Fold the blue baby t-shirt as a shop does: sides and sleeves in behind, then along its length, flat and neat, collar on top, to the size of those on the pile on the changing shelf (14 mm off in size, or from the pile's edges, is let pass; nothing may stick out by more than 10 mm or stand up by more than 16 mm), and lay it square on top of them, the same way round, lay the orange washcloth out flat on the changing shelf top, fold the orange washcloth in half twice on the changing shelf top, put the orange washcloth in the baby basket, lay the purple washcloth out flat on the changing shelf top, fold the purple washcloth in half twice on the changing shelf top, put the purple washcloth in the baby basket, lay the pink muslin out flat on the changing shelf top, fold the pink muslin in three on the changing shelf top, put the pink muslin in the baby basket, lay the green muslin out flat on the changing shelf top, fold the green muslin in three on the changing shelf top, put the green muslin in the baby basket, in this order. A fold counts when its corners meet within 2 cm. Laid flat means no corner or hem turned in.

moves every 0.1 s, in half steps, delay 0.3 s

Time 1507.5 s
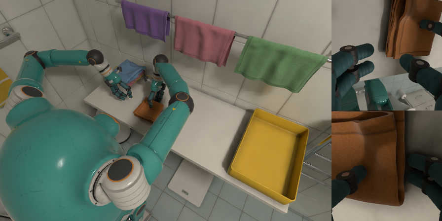C552 R483696414483595472547533582044t500469644i512531646m488531646e512633358 L448679412546587481580450466030t500524646i512477647m488477647e346636429

R499500498495500504500t500508499i500492499m500492499
R499500498495500504500i500494500m500494500
R499502498494500502500t500504500i500495500m500495500
R499502498494500502500i500497500
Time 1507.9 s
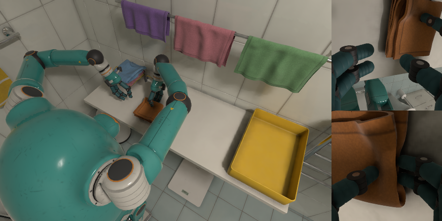C552 R482696413480592468546538580016t500485641i512517644m488517644e510634359 L448679412546587481580450466030t500524645i512477647m488477647e346636429

R499502498494500505500t500501501i500498500m500498500
R498502497494500505500m500499501
R498502497494500502500i500498500
R499502498494500502500t500505499i500496499m500496499
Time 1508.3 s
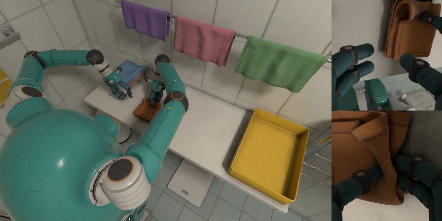C552 R482696413477591464545542578009t500487642i512514644m488513644e507635361 L447679412546587481580450466030t500524645i512477647m488477647e346636429

R499502498495500504500t500504499m500496499
R500502500497500502500t500503500i500497500
Rt500501500i500498500m500499500
R500500500t500500501i500499501m500500501
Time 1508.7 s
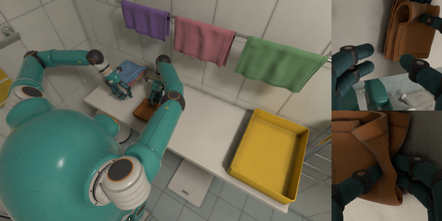C552 R482696412475588460544547577009t500487643i512513645m488513645e504635362 L448679412546587481580450466030t500524646i512477647m488477647e346636429

Rt500499501i500500501
Rt500499501m500500501
hold
hold
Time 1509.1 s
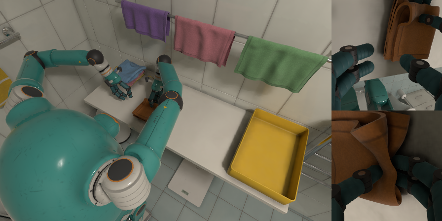C552 R482696412474588459544548576011t500486645i512514646m488513646e503635362 L448679412546587481580450466030t500524645i512477647m488477647e346636429

R499502498
R496502495t500501501i500498500m500499500
Rt500503499i500496499m500496499
R498502497t500509496i500492497m500492497
Rt500513495i500489496m500489496
Rt500513495i500489496m500490496
hold
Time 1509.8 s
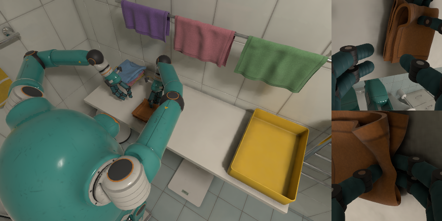C552 R481696411474588459544548576008t500487645i512513646m488512646e504636362 L448679412546587481580450466030t500524645i512477647m488477647e346636429

Rm500490496
Rt500512494
R502502499
Ri500489496
R500502500
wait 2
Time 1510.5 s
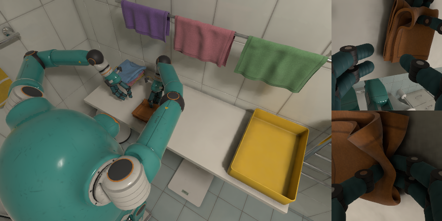C552 R481697411474588459544548576005t500488644i512511646m488510645e505636361 L447679412546587481580450466030t500524646i512477647m488477647e346636429

Ri500490496
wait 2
R499492498
R498484497
R499478496
R499478496
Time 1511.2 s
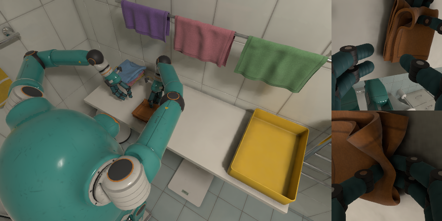C552 R481697411474588459544548576005t500488644i512511646m488509645e505636361 L448679412546587481580450466030t500524646i512477647m488477647e346636429

R498478497
R498480497
R499486498
hold
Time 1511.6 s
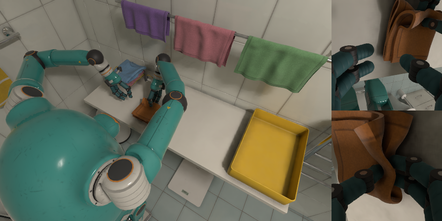C552 R481693410474588459544548576005t500488644i512511646m488509645e507634361 L448679412546587481580450466030t500524646i512477647m488477647e346636429

hold
hold
R499492496
R495482491502500499500
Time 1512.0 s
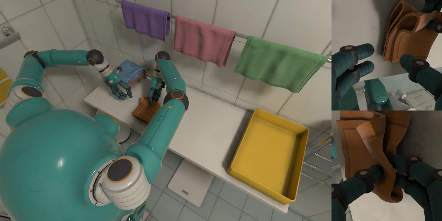C552 R481690410474588459544548576005t500488644i512511646m488509645e508633361 L448679412546587481580450466030t500524645i512477647m488477647e346636429

R496476488
R494476487503500498500
R494478487
R493478488502500499500
R494478489502500499500
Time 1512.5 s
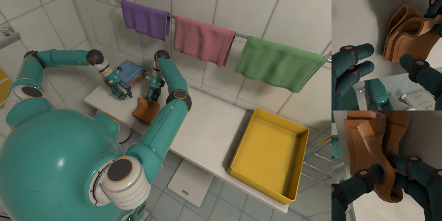C552 R480686408475588460544547577005t500488644i512511646m488509645e513631359 L448679412546587481580450466030t500524645i512477647m488477647e346636429

R496480488502500499500
R498488494
R499494498
R500498500500500500500
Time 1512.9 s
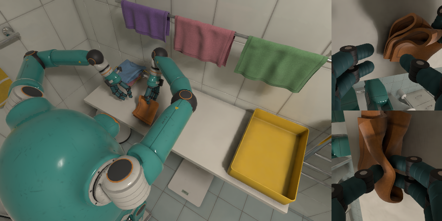C552 R478682406476589462545545577005t500488644i512511646m488509645e515629357 L448679412546587481580450466030t500524646i512477647m488477647e346636429

R500500500
hold
R501490494503500500500
R502466483506500498500
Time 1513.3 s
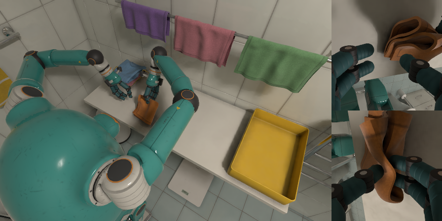C552 R478680405477590463545544578005t500488644i512511646m488509645e516628357 L447679412546587481580450466030t500524645i512477647m488477647e346636429

R508450475506500495500e538462480
R513448472506500495500e540448476
R520452471506500495500e537452473
R526452472505500496500e533460468
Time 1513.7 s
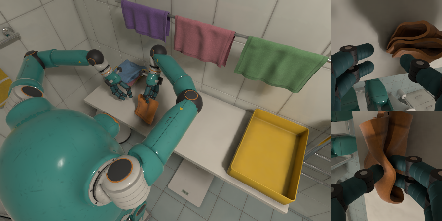C552 R479676403478591465545541579005t500488644i512511646m488509645e519627355 L448679412546587481580450466030t500524646i512477647m488477647e346636429

R532460472503500498500
R538462470503502498500
R544462465503502498500
R548464464503500498500
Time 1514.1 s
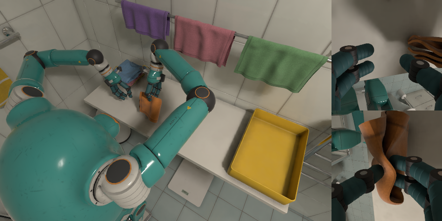C552 R484665396481594470547535581004t500489644i512511646m488510646e529615348 L447679412546587481580450466030t500524645i512477647m488477647e346636429

R550470463503500498500e535464451
R550478463503502498500e534462450
R551484464t500512495e533476451
R551490464500500497500
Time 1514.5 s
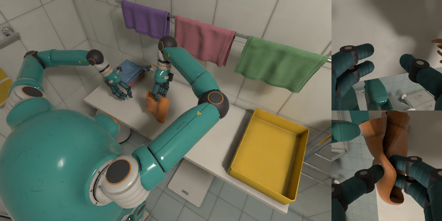C552 R494657388483595473548532581004t500489644i512511646m488510646e537610338 L448679412546587481580450466030t500524646i512477647m488477647e346636429

R551490464502500496500
R551492464502500496500
R552492466500500497500
R554492465500500497500
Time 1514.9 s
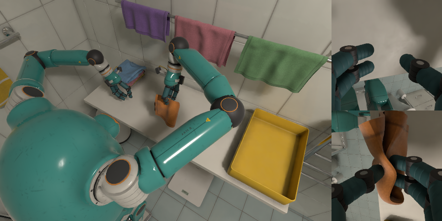C552 R505654380485596475550530582004t500489644i512511646m488510646e544606328 L448679412546587481580450466030t500524645i512477647m488477647e346637430

R554494465502500496500
R555496464501500494500
R557496462501498494500e514490450
R558494464
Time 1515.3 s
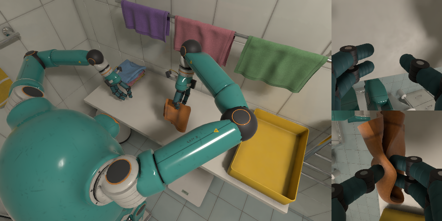C552 R515653373486596476550528582004t500489644i512511646m488510646e547606320 L448679412546587481580450466030t500524645i512477647m488477647e346637430

R558494464502500496500
R560500463
R560496463502500496500
R560496463502500496500
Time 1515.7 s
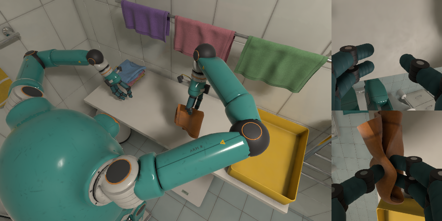C552 R529652364490597477551525582004t500489644i512511646m488510646e551604306 L447679412546587481580450466030t500524646i512477647m488477647e346636429

R563498460501500494500
R564498462501500494500
R565498463502500496500
R567500462502500496500e501492456
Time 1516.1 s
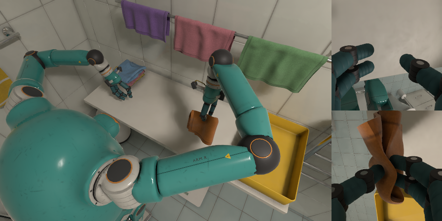C552 R540651357492597478551523583004t500489644i512511646m488510646e553604298 L448679412546587481580450466030t500524646i512477647m488477647e346636429

R555500466
R528498483
hold
hold
